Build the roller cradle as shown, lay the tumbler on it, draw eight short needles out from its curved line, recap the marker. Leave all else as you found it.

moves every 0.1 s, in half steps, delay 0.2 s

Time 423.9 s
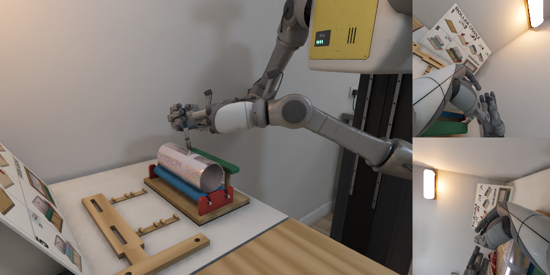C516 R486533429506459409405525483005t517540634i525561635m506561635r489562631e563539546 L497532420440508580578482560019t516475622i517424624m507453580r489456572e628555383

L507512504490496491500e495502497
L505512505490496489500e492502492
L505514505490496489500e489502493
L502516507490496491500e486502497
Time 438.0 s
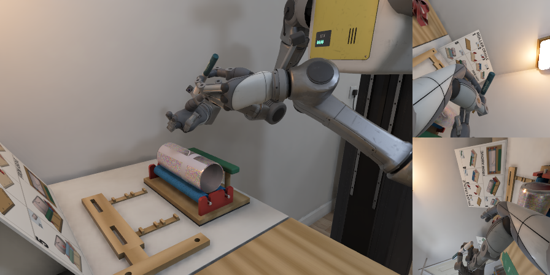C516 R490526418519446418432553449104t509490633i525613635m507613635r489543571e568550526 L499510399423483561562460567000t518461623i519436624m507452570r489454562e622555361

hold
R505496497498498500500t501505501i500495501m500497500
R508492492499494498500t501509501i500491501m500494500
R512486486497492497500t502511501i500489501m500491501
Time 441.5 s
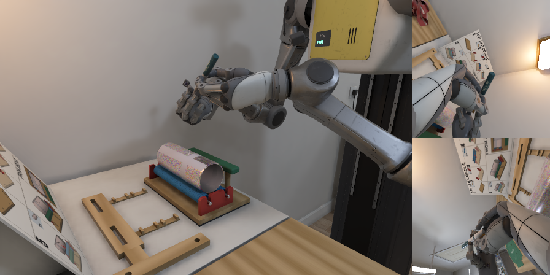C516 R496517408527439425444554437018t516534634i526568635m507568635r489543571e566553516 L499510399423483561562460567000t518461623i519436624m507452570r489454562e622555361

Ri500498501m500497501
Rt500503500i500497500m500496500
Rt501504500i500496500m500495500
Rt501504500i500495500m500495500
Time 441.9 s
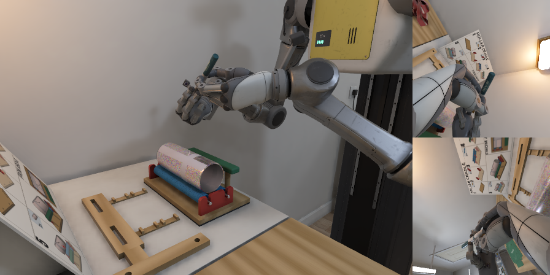C516 R496517408527439425444554437013t516536634i526565635m507564635r489543572e566553516 L499510399423483561562460567000t518461623i519436624m507452570r489454562e622555361

Rt500501500i500496500m500498500
Rt500499500i500495500m500501500
Rt500504499i499499500m500497499r500500499
Rt501509498i499498499m500495498r500500497
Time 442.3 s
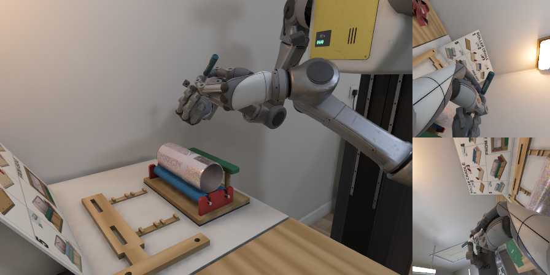C516 R496517408527439425444554437007t516537635i526561636m507561636r489543572e566553516 L499510399423483561562460567000t518461623i519436624m507452570r489454562e622555361

Rt501508498i499500499m500496498
Rt501507498i500498499m500496498r500500497
Rt500506498i500497499r500500497
Rr500500497
Rt500506498i499497499r500500497
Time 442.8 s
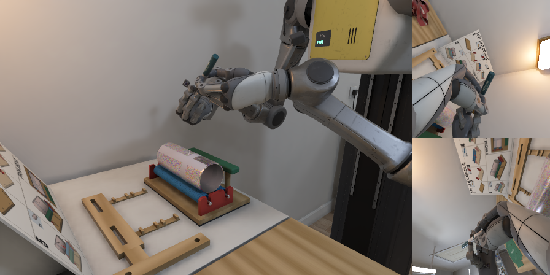C516 R496517408527439425444554437005t517539634i526561635m507560635r489543568e566553516 L499510399423483561562460567000t518461623i519436624m507452570r489454562e622555361

Rt501508498i499497499m499495498r500501497
Rt501511497i499495498m499493497
Rt501512496i499495498r500501498
Rt501511496r500501498
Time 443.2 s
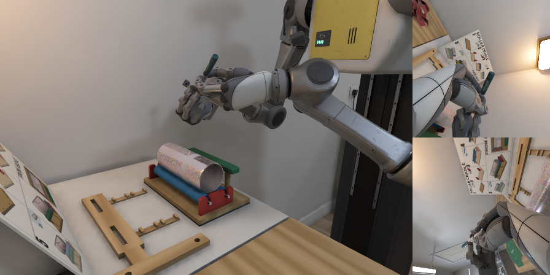C516 R496517408527439425444554437005t517539634i526560635m507560635r489543564e566553516 L499510399423483561562460567000t518461623i519436624m507452570r489454562e622555361

Rt501511496m500493497r500501498
Rt501511496r500501498
Rt501512497r500501499
Rt501512496i499495498r500501499
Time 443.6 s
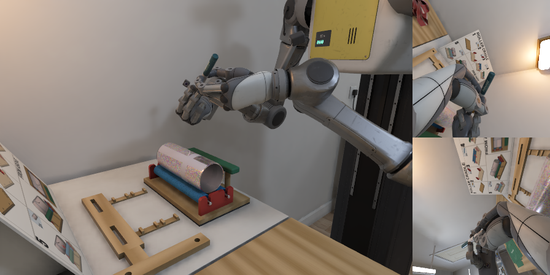C516 R496517408527439425444554437004t517540634i526560635m507560635r489545562e566553516 L499510399423483561562460567000t518461623i519436624m507452570r489454562e622555361

Rt501512496m499492496
Rt501512496
Rt501512496
Rt500513495i498495498
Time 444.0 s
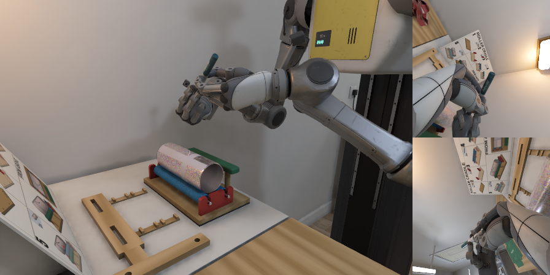C516 R496517408527439425444554437003t517540634i526560635m506560635r489546560e566553516 L499510399423483561562460567000t518461623i519436624m507452570r489454562e622555361

Rt500513496
Rt500513496
Rt500512496i499494498
Rt500512495 Lt500494498i501505498
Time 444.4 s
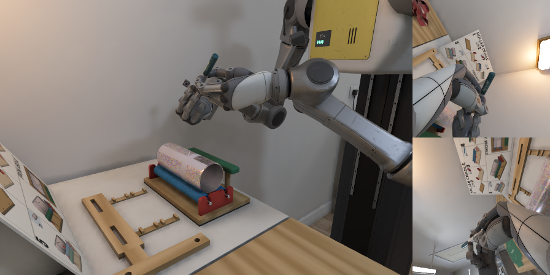C516 R496517408527439425444554437003t517540634i525560635m506560635r489546560e566553516 L499510399423483561562460567000t518461623i519436624m507452570r489454562e622555361

Rt500513495
Rt500512496
Rt500512496
Rt500512496
Rt500513496
Rt500513496
Rt499513496
Rt499513496
Rt499513496
Rt499513495
Rt499513495
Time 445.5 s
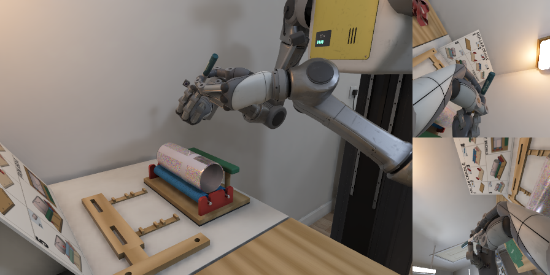C516 R496517408527439425444554437003t517541634i526559635m506560635r489546560e566553516 L499510399423483561562460567000t518461623i519436624m507452570r489454562e622555361

Rt499512495
Rt499512496
Rt499512496
Rt499512496
Rt499513496 Lt500495498i501504498
Rt498513496 Lt500498499i500501499
Rt498513496 Lt500501500i500499500
Rt498513496
Rt498513495
Rt498513495 Lt500501500
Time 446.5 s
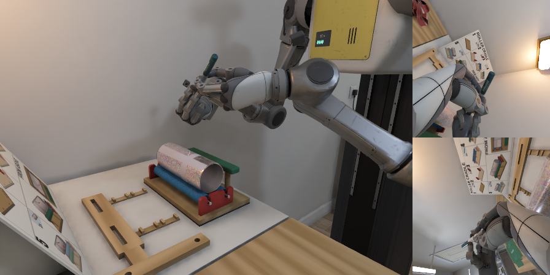C516 R496517408527439425444554437003t517540634i526559635m506560635r489546560e566553516 L499510399423483561562460567001t518461623i519435624m507452570r489454562e622555361

Rt498512495 Lt500503500i500498500
Rt498512496 Lt499505500i499495500
Rt498512496 Li499496500m500500501
Rt498512496 Li500499500m500501505r500502504
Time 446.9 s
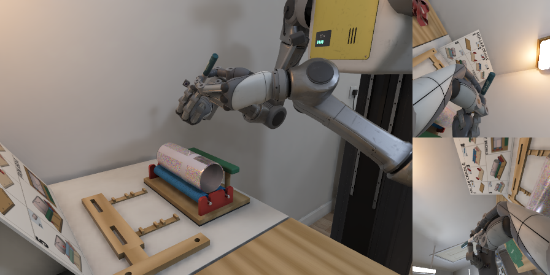C516 R496517408527439425444554437003t517540634i526559635m506560635r489546560e566553516 L499510399423483561562460567003t517463623i519434624m507452570r489454562e622555361

Rt498513496 Lm500500507r500502507
Rt498513496 Lt500503499i500498499m500500507r500502507
Rt497513496 Lm500500505r500500505
Rt497512496 Lm500500503
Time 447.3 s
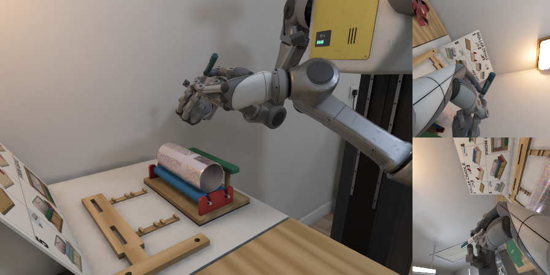C516 R496517408527439425444554437003t517540634i526559635m506560635r489546560e566553516 L499510399423483561562460567009t517467623i518431624m507453574r489456566e622555361

Rt497512496 Lt500501500i500499500m500500502
Rt497513496 Lt499504500i499496500r500500501
Rt497513496 Li499496500
Rt497513495
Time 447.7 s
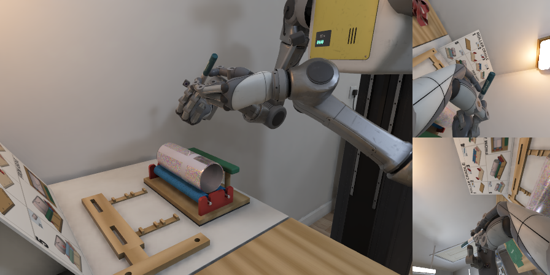C516 R496517408527439425444554437003t517540634i526559635m506560635r489546560e566553516 L499510399423483561562460567013t516470622i518428623m507453580r489456571e622555361

Rt497513495 Lt500502500
Rt497512495 Lt500502500i500498500
Rt497512496
Rt497512496 Li500499500
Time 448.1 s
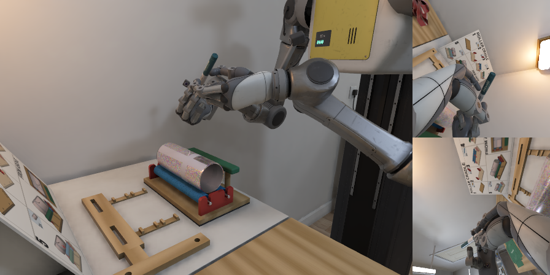C516 R496517408527439425444554437003t517540634i526559635m506560635r489546560e566553516 L499510399423483561562460567019t516474622i517425623m507453580r489456571e622555361

Rt497512496
Rt496513496
Rt496513496
Rt496513496
Rt496513496 L509500496
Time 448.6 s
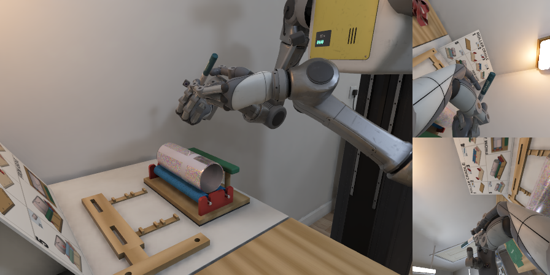C516 R496517408527439425444554437003t517540634i526559635m506560635r489546560e566553516 L499510399423483561562460567021t515475622i517423623m507453580r489456571e622555361

Rt496513495 L515504491
Rt496513495 L524508485
Rt496513495 L532510479
Rt496512496 L532510471498502500500
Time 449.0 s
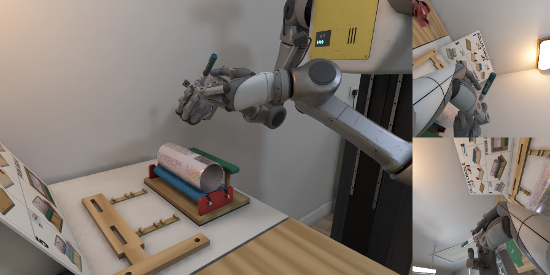C516 R496517408527439425444554437003t517540634i526559635m506560635r489546560e566553516 L500510398423483561562460567021t515475622i517423623m507453580r489456571e624554361

R502498499t496512496 L527508465496504499500e532480446
R499498496501500502500t496512496 L521502458495506497500
R496500491505498503500t496513496 L514500452493508494500
R491502485507498504500t495513496 L508498450491510494500
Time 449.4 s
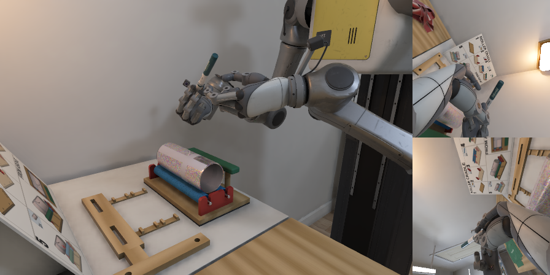C516 R496517408527439425444554437003t517540634i526559635m506560635r489546560e566553516 L506512392424484563563460567021t515475622i517423623m507453580r489456571e633551354

R488504481509500506500t495513496 L506496450489510495500
R487504476510498509500t495513495 L508496450489510495500e503446404
R485504476512498509500t495513495 L508494452489510495500
R485502476512498509500t495513495 L504496451489512493500
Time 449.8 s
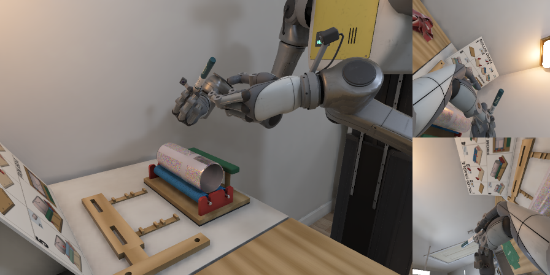C516 R494518405530444423443555439003t517540634i526559635m506560635r489546560e561552515 L508513381428492569566462565021t515475622i517423623m507453580r489456571e634543334

R485502476512498509500t495512496 L501496453489512493500
R483504475512498509500t495512496 L499498452487512493500
R485504476512498509500t495512496 L497500454485514492500
R485504476514500510500t495513496 L495500453485514492500
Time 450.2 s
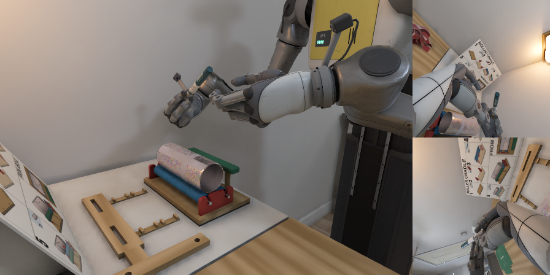C516 R490520399535454419440556442003t517540634i526559635m506560635r489546560e553550513 L509513371434500575570464561021t515475622i517423623m507453580r489456571e635529314

R483504477514500512500t495513496 L494498455486514490500e487398427
R485502478512498511500t495513495i499495498 L492498459486514490500
R485502478512498509500t495513495 L486498464485514492500
R486502480511498507500t495512495 L480496472487512493500
